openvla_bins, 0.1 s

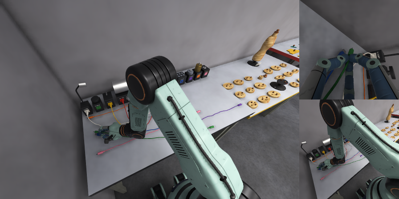R -280 190 678, -90 16 39, -6 -97 25, 2, tips 0 -9 147, 7 4 147, -8 5 148. Base. Camera 681, 0 -67 -75

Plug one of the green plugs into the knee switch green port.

128 128 128 128 128 128 0 128 128 128 128 128 128 128 128 128 128 128 128
